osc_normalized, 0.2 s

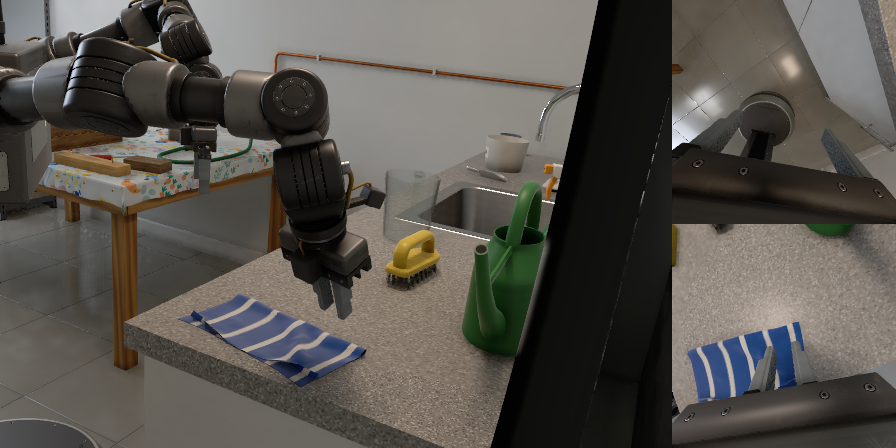R 575 -656 83, 31 26 -91, 55 -84 -5, 22. L 452 -70 99, 0 0 -100, 0 -100 0, 110. Camera 324 -1377 437, 30 90 -30, 95 -29 9

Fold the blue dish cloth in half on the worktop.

[-0.017, -0.025, -0.016, 0.014, 0.090, -0.190, 0.60, 0.000, 0.000, 0.000, 0.000, 0.000, 0.000, -1.00]
